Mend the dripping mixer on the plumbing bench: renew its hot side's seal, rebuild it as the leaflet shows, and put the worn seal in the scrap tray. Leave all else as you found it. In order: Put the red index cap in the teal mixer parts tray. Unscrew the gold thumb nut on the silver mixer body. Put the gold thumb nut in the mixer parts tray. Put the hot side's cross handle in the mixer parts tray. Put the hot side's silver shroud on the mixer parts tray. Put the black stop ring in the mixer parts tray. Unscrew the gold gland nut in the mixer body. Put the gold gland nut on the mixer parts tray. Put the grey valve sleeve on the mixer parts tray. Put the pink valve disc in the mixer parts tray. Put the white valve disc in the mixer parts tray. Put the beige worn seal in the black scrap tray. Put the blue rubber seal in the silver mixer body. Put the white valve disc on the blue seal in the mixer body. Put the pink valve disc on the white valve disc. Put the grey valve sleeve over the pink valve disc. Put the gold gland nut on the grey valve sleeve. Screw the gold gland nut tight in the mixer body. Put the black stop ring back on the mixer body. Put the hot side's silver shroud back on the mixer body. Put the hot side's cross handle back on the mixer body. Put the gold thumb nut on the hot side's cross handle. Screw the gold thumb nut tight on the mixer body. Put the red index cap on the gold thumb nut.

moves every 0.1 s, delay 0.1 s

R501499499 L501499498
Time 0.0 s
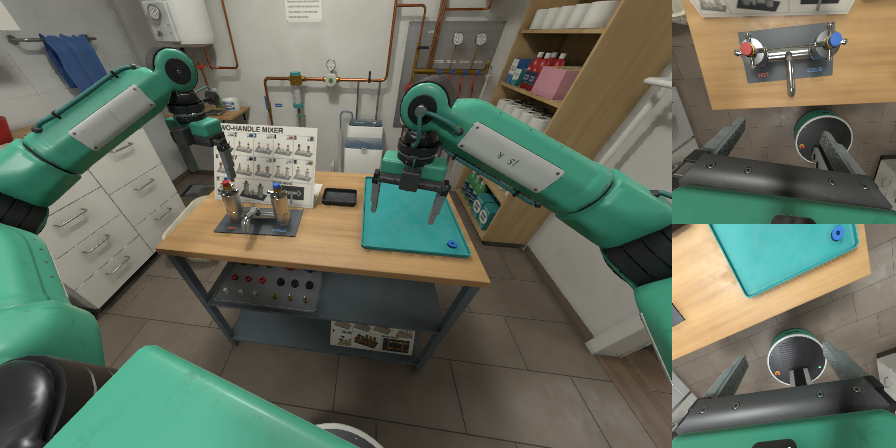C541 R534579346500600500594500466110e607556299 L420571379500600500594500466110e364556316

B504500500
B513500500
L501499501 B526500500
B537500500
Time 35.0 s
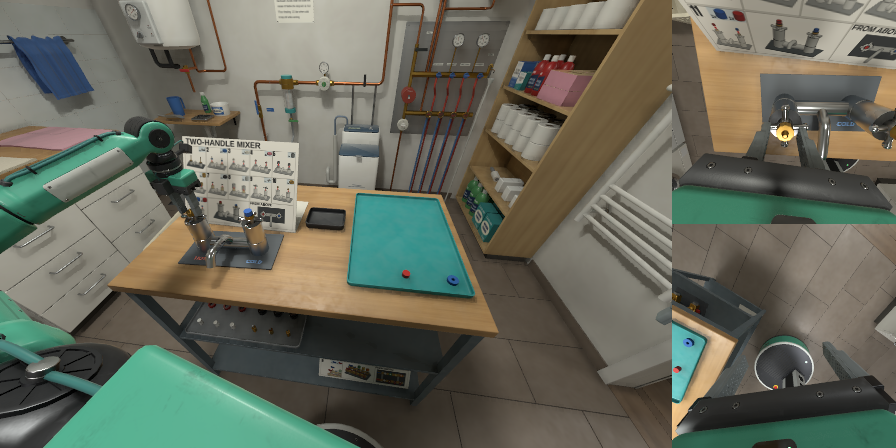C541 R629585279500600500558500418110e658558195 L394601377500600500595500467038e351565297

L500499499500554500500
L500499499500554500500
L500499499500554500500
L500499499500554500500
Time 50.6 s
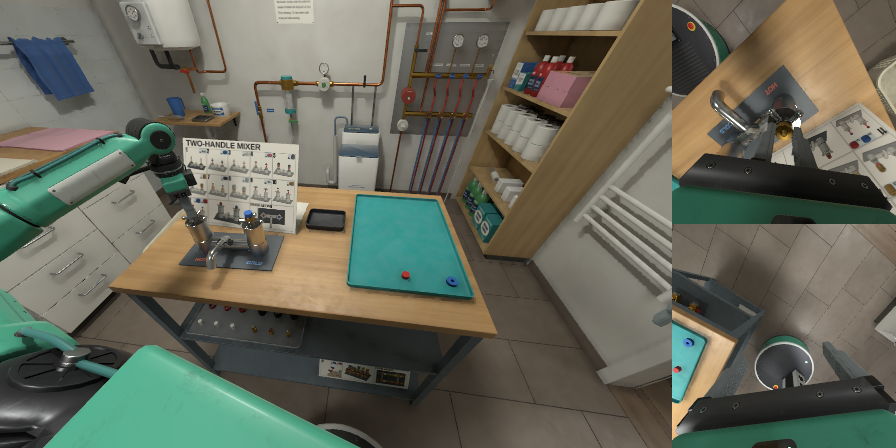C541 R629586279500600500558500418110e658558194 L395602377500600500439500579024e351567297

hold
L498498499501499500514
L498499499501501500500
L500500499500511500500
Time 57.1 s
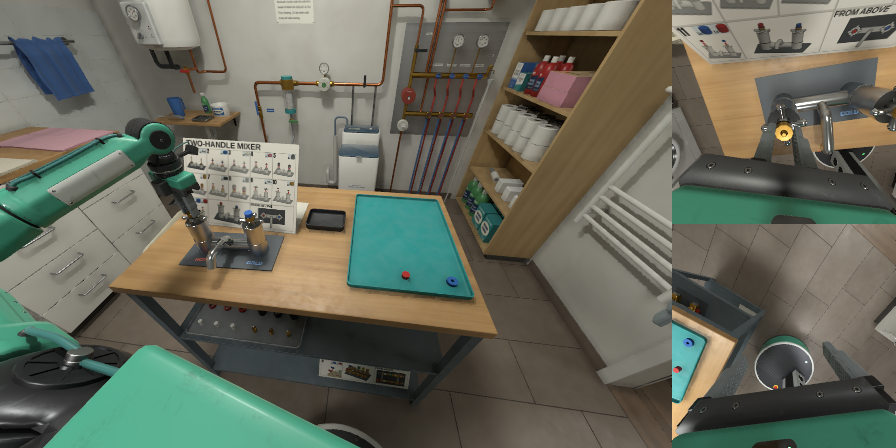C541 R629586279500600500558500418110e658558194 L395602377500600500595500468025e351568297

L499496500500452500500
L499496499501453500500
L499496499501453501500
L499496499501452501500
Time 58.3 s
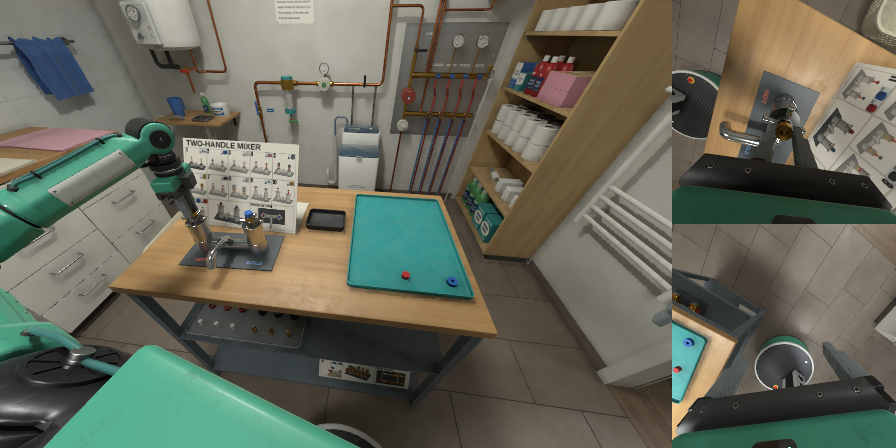C541 R629586279500600500558500418110e658558194 L395602377500600500480500598025e352568297

L499496499500463500500
L499496499500473501500
L499497499501485501500
L499497499501494500500
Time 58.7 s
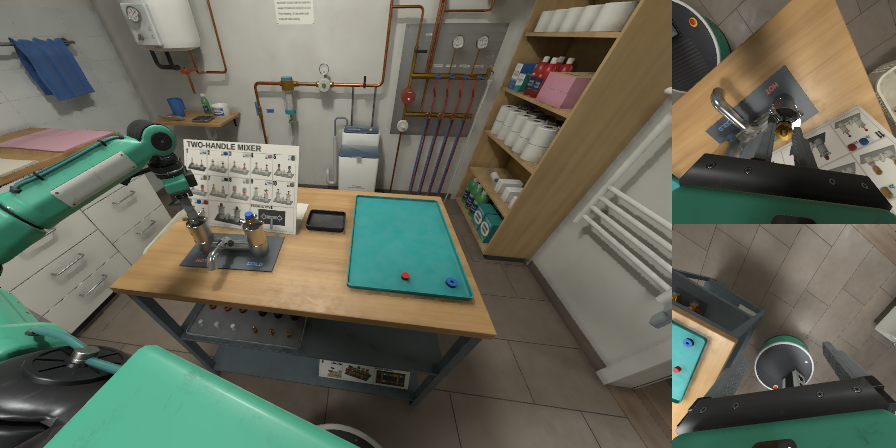C541 R629587279500600500558500418110e658558194 L395603377500600499436501577025e352569297

hold
hold
L499498499500501500514
L499499500500502500500
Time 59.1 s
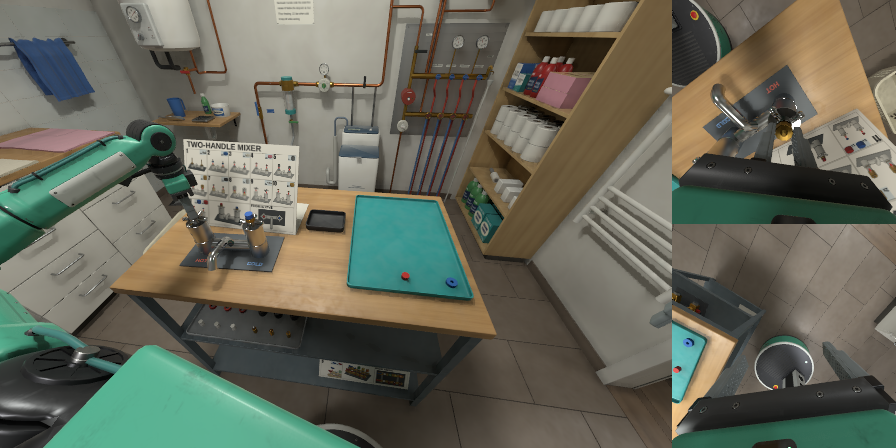C541 R629587279500600500558500418110e658558194 L395603377500600500435500576025e351568297

L499500499500511500500
L500501499500523500500
L500500499500537500500
L500499499500548500500
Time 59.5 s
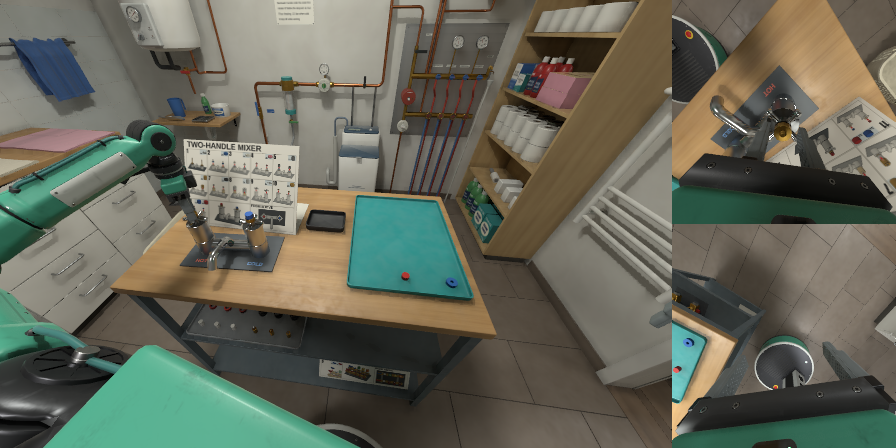C541 R629587279500600500558500418110e658558194 L394603378500600500454500589039e352569297

L500499498500553500500
L500499498500554500500
L500499498500554500500
L500499499500554500500
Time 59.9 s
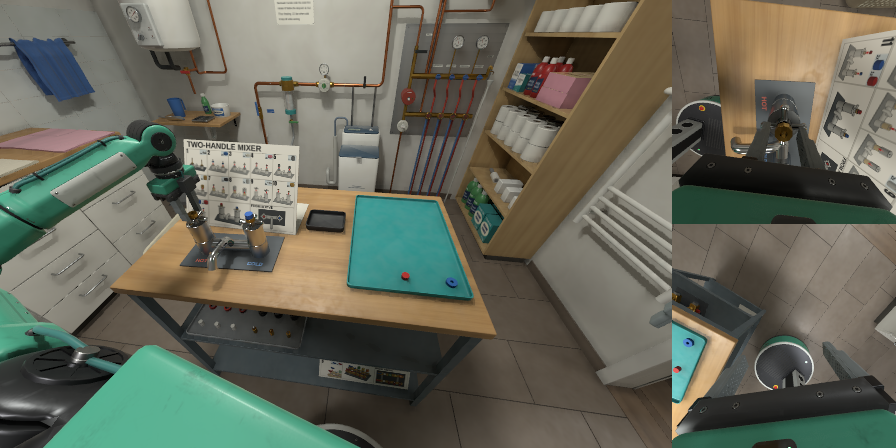C541 R629587279500600500558500418110e658558194 L394603377500600500530500595039e352569297

L500499499500553500500
L500499499500553500500
L500499499500554500500
L500499499500554500500
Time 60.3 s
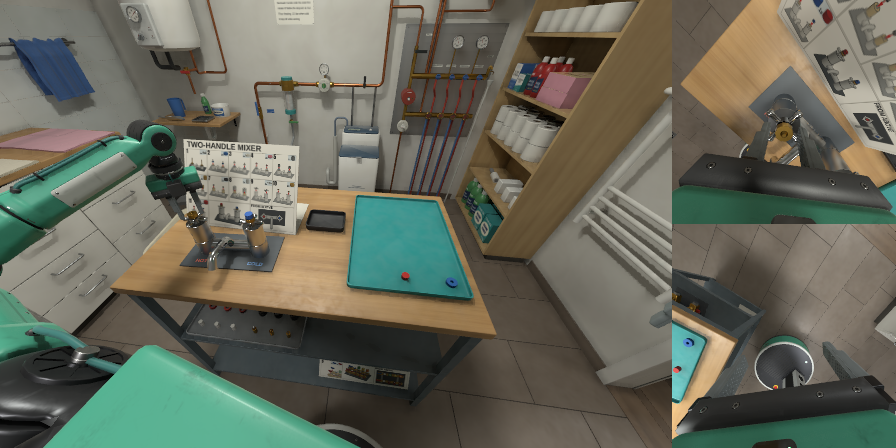C541 R629587279500600500558500418110e658558194 L394603377500600500589500545039e352569298

L500499499500554500500
L500499498500554500500
L500499498500553500500
L499499499500553500500
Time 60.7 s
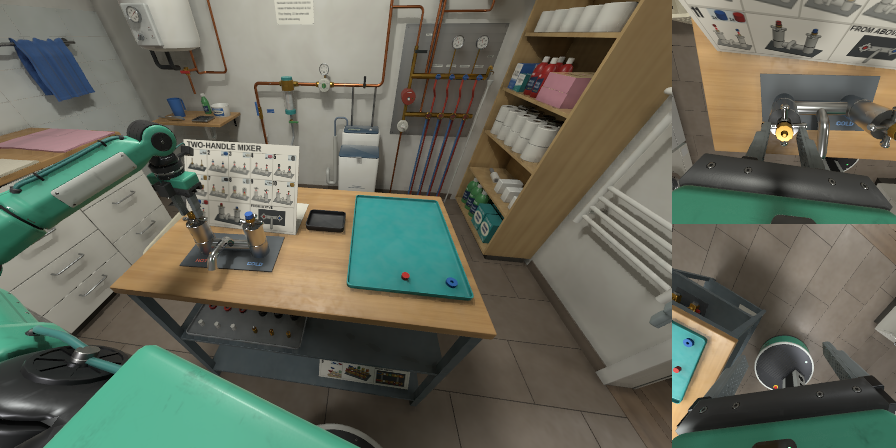C541 R629587279500600500558500418110e658558194 L394603377500600500595500467039e352569298

L499499499500554500500
L500499499500554500500
L500499499500554500500
L500499499500553500500
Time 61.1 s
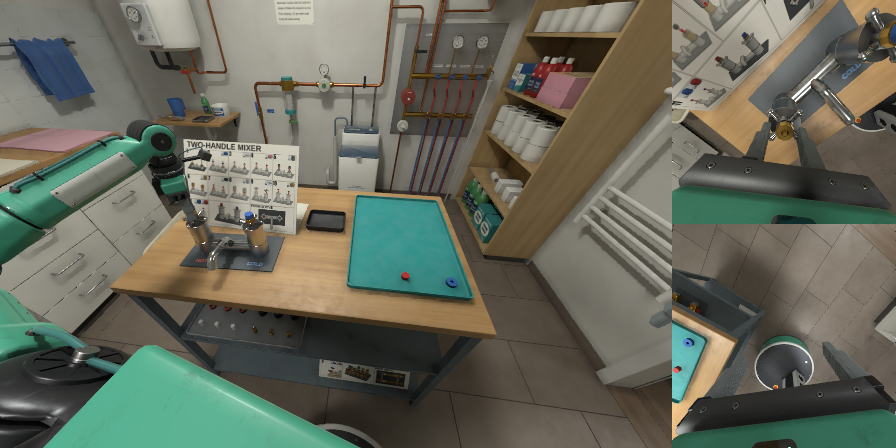C541 R629587279500600500558500418110e658558194 L394603378500600500543500410039e352569297

L500499499500553500500
L500499499500554500500
L500499498500554500500
L500499498500554500500
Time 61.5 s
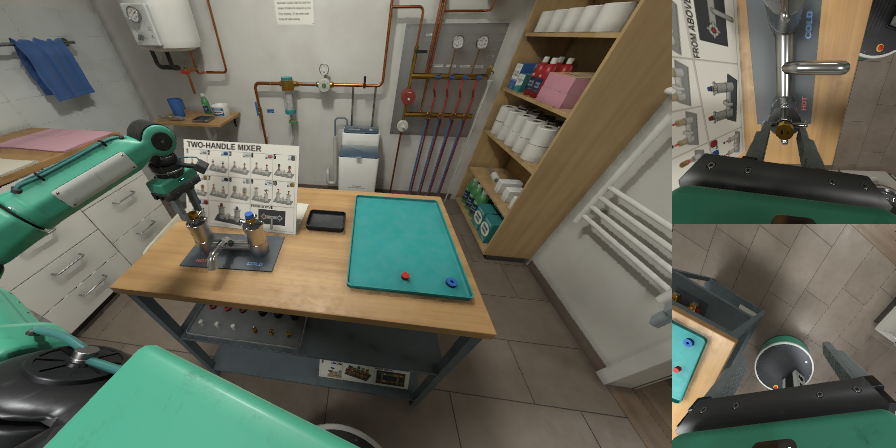C541 R629587279500600500558500418110e658558194 L394603378500600500465500406039e352569298

L500499499501554500500
L500499499501553500500
L499499499500553500500
L500499499500552500500
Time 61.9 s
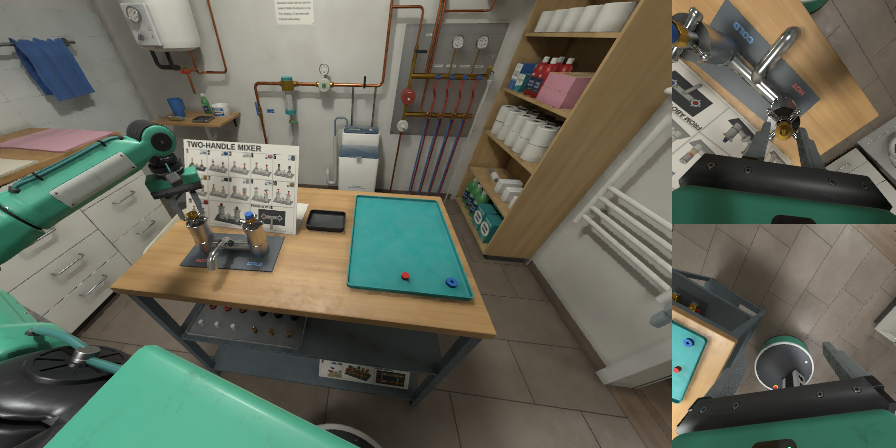C541 R629587279500600500558500418110e658558194 L394603377500600500409500459039e351569297

L500499499500543500500
L500499499500531500500
L500499499500516500500
L500499499500505500500
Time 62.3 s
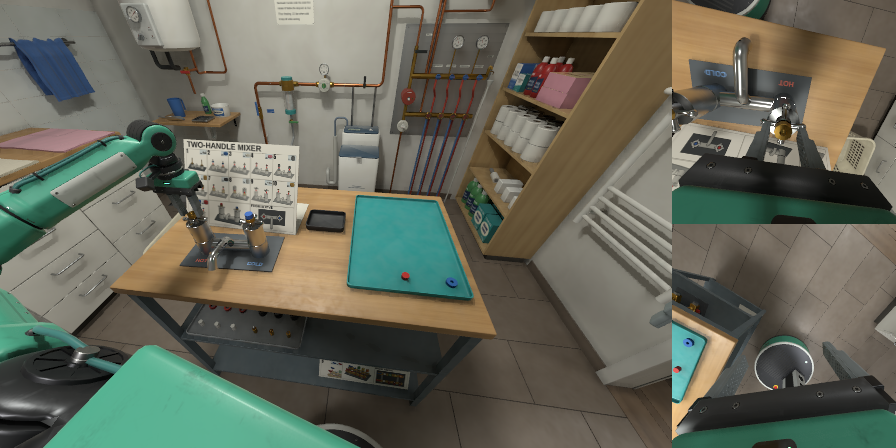C541 R629587279500600500558500418110e658558194 L394603378500600500401500515039e352569298

hold
L500499498500500500494
hold
L499499499500500500494
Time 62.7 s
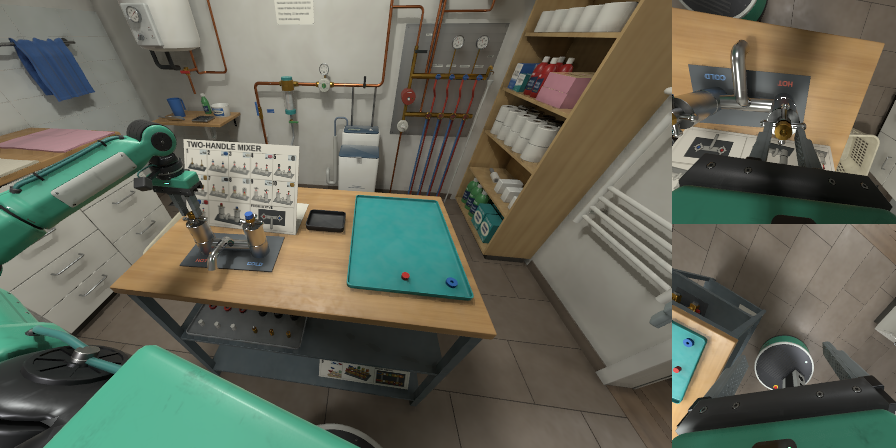C541 R629587279500600500558500418110e658558194 L394603377500600500401500516033e352569298

hold
L499500499500500500494
hold
hold
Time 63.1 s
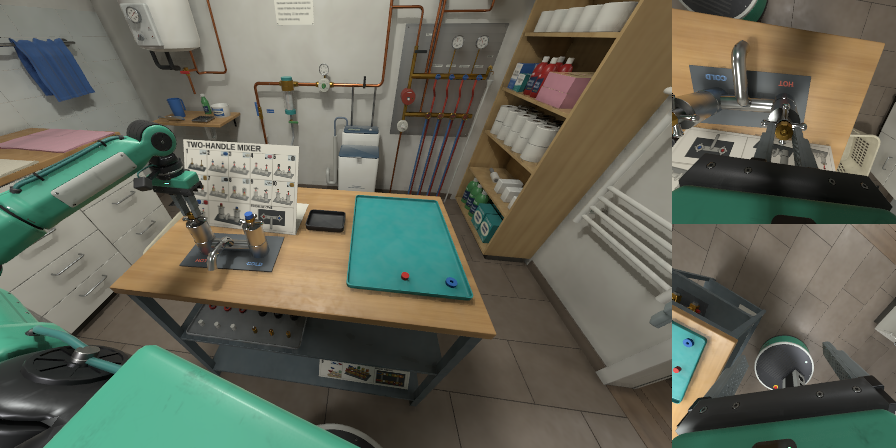C541 R629587279500600500558500418110e657558194 L394603377500600499401500517025e351569298

L499498499
L499497499500498500494
L499497499501490500500
L499497499501480500500
L499497499500467500500
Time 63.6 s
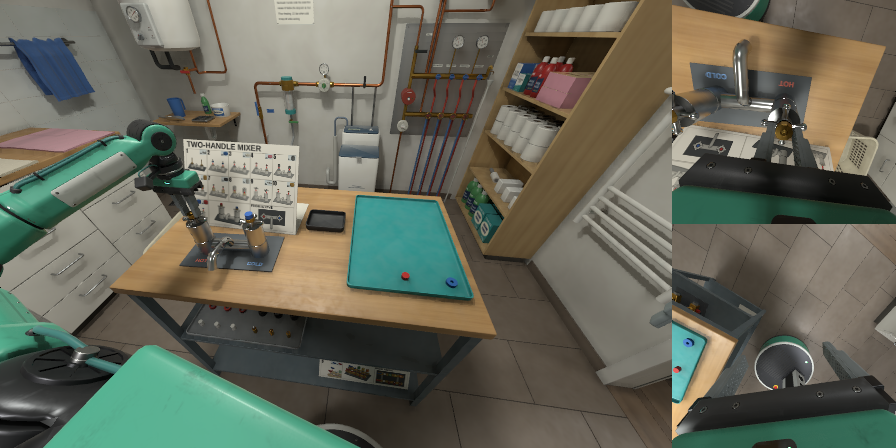C541 R629587279500600500558500418110e658558194 L395603377500600500401500511025e352569297

L499497499500458500500
L499497499500454500500
L499497499500452501500
L499497499500452501500
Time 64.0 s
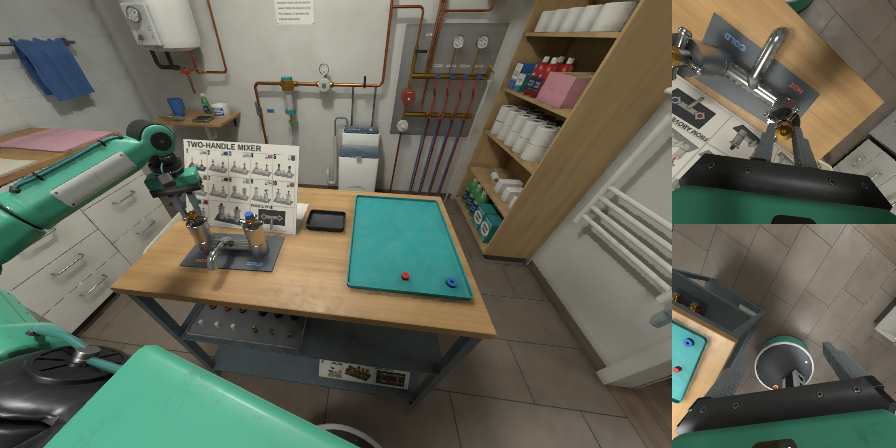C541 R629587279500600500558500418110e658558194 L395603377501600499410500456025e352569297

L499497499501453500500
L499499499501453500500
L499499499500453500500
L499499499500453500500
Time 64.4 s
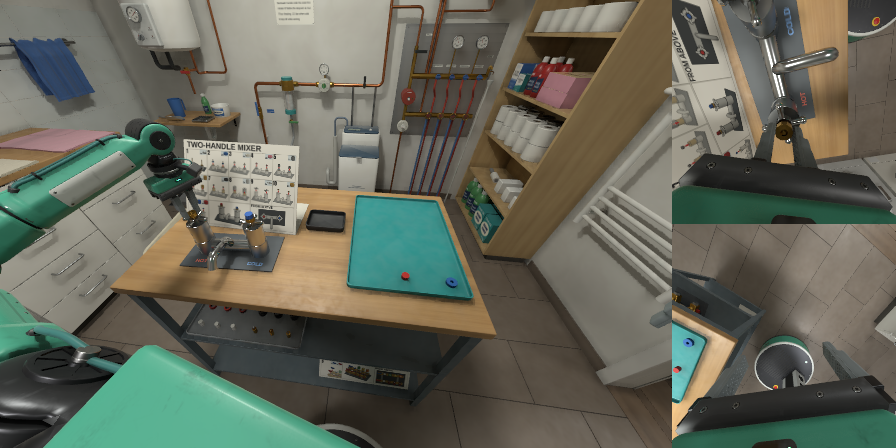C541 R629587279500600500558500418110e658558194 L394602378500600500460500408025e351569297

L499499499500453500500
L500499499500453500500
L499499499500453500500
L499500499500454500500
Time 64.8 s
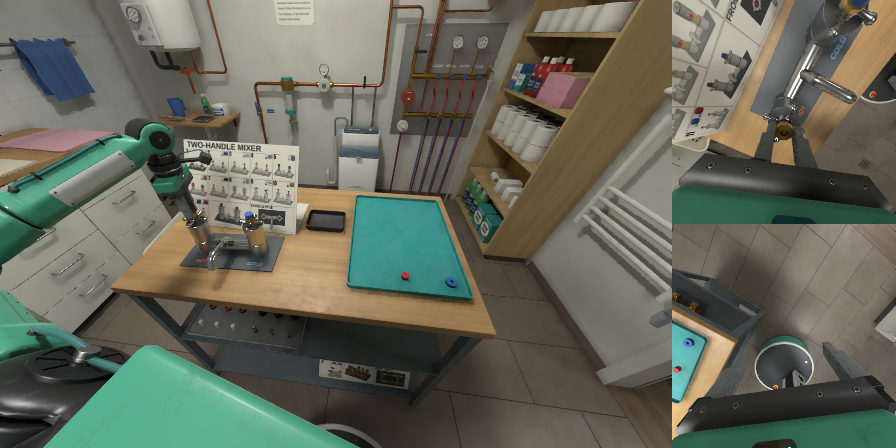C541 R629587279500600500558500418110e658558194 L394602378500600500529500404025e352569298

L499499499500453500500
L499499499500453500500
L499500499500453500500
L499500500500453501500e501500502
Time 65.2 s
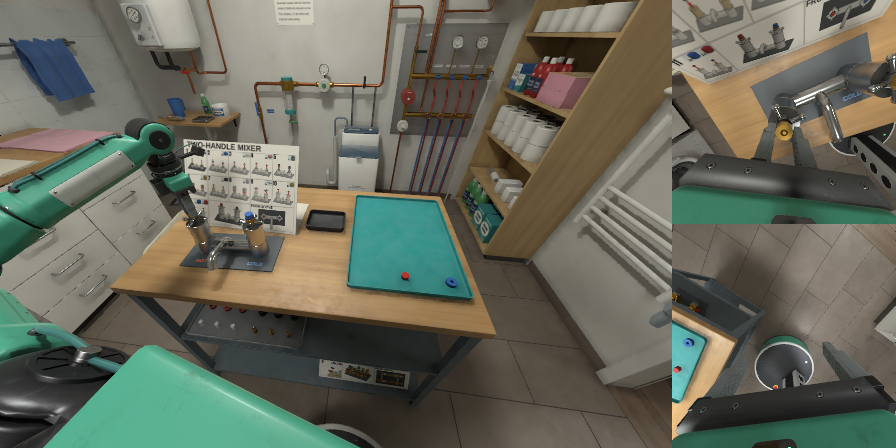C541 R629587279500600500558500418110e658558194 L394602377500600500583500445025e351569298

L499499500500453501500
L499499499500453500500
L499499500501453500500
L499499500501453500500
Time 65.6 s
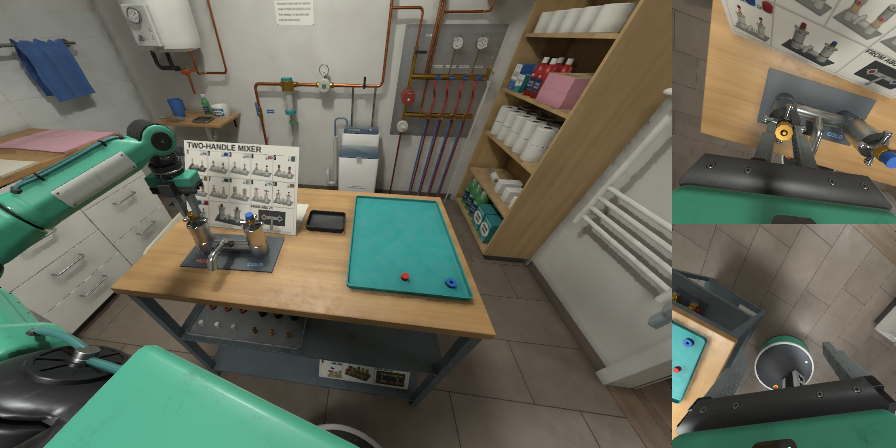C541 R629588279500600500558500418110e658558194 L394603377500600500599500511025e352569298

L499499500501453500500
L499499500500453500500
L499499499500453500500
L499499500500453500500
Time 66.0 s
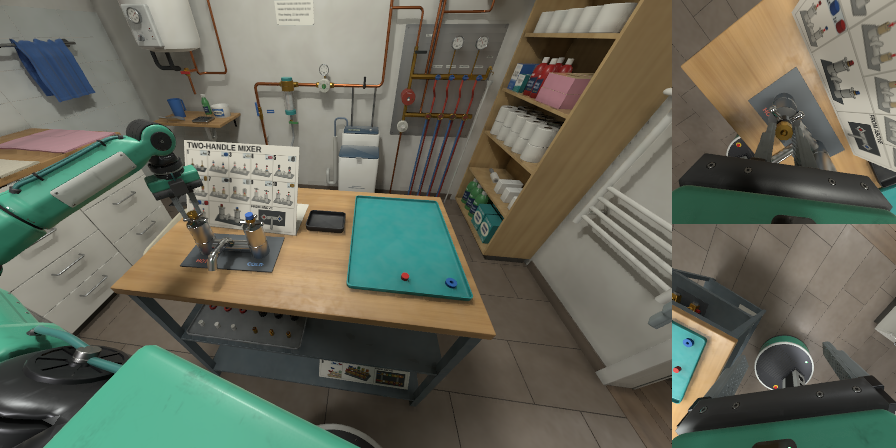C541 R629588279500600500558500418110e658558194 L394603377500600500569500573025e352569298

L499499499501453500500
L499499499501453501500
L499499499500453501500
L499499499500454500500
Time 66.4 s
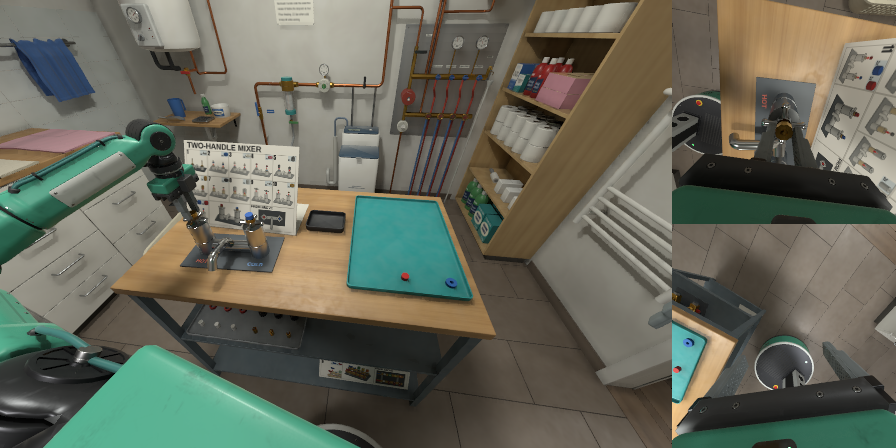C541 R629588279500600500558500418110e658558194 L395602377500600500506500600025e351569298

L499499499500455500500
L499499499501463500500
L499499499501473500500
L499499499500485500500
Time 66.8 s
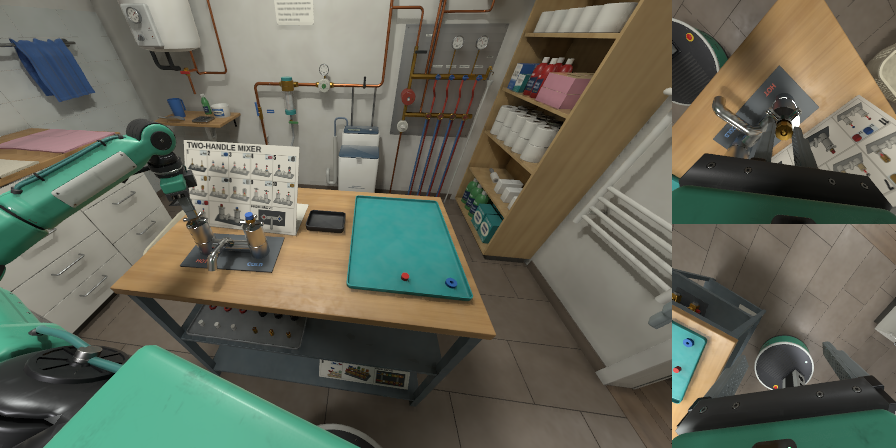C541 R629588279500600500558500418110e658558194 L395602377500600500445500584025e352569298

hold
hold
hold
L499497499
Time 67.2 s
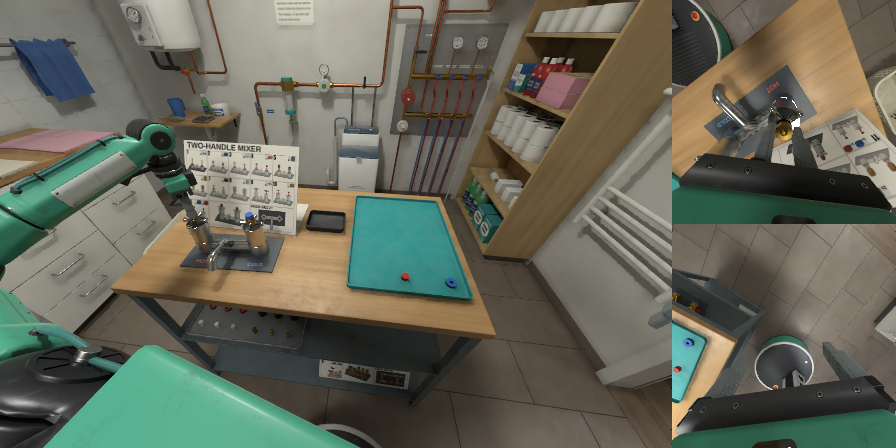C541 R629588279500600500558500418110e658558194 L395602377500600499435500576025e352570298

L499494499
L499492499
L499491499
L499491499
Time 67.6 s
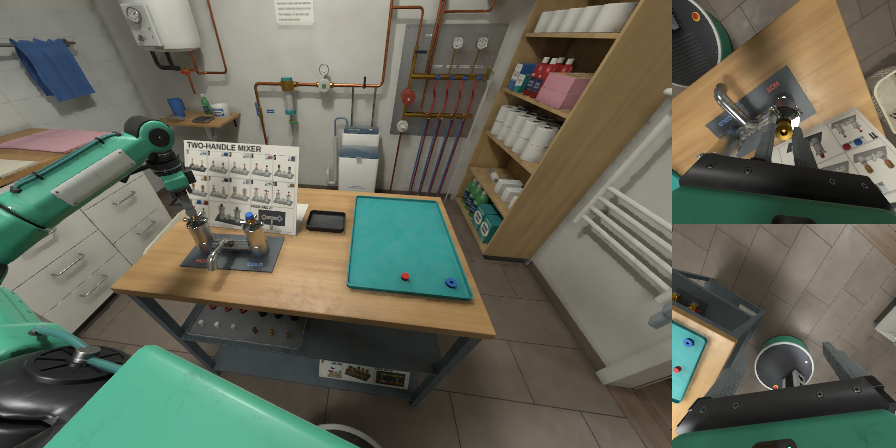C541 R629588279500600500558500418110e658558194 L395600377500600500435500576025e352570298

L499490499
L500487498
L501483498
L500484498
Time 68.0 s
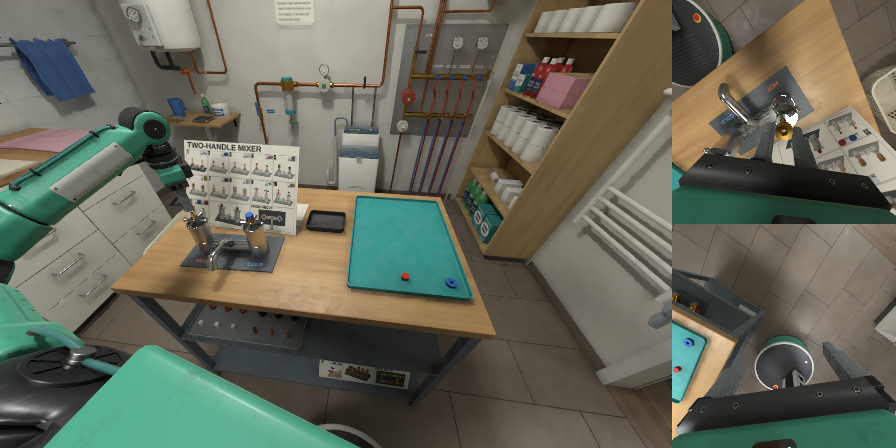C541 R629588279500600500558500418110e658558194 L394595377500600500435500576025e353571300

L500488498
L500494499
L500497499
hold
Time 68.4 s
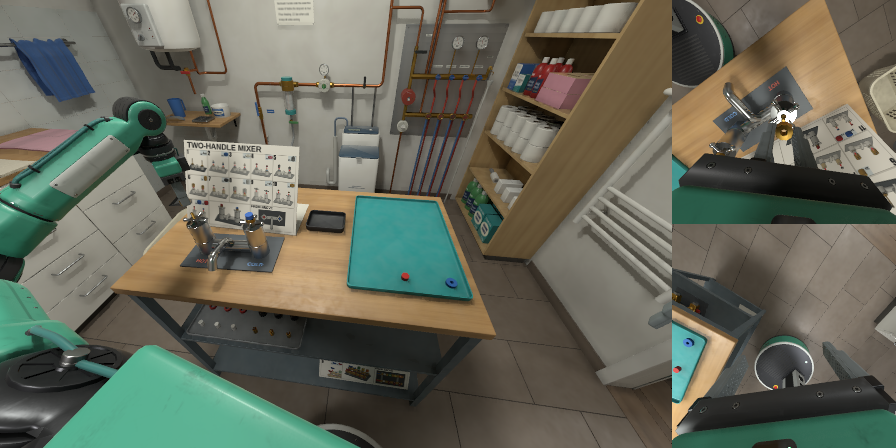C541 R629588279500600500558500418110e658558194 L394592377500600500435500576025e354572302

hold
hold
hold
L501500498
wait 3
R500499499
R500496499 L500500499e500497500
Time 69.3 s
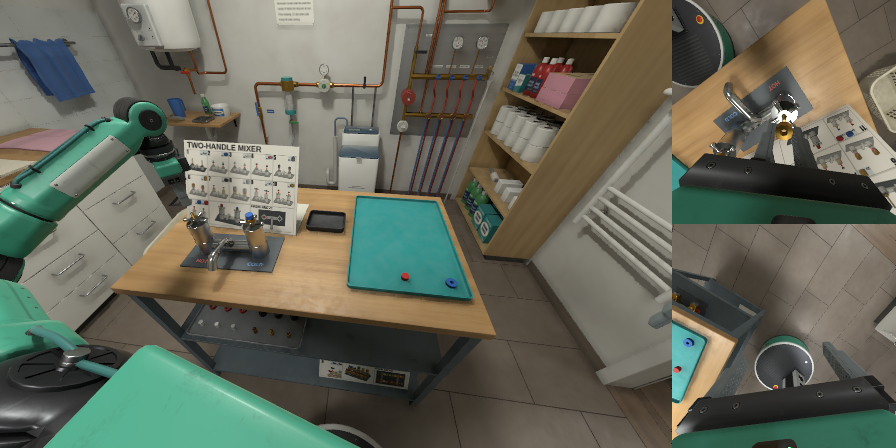C541 R629588279500600500558500418110e658558194 L395592377500600500435500576025e354572301

R500492499 Le499492498
R500489499 Le498487496
R500487499 Le497484496
R500484499e500488503 Le497482495
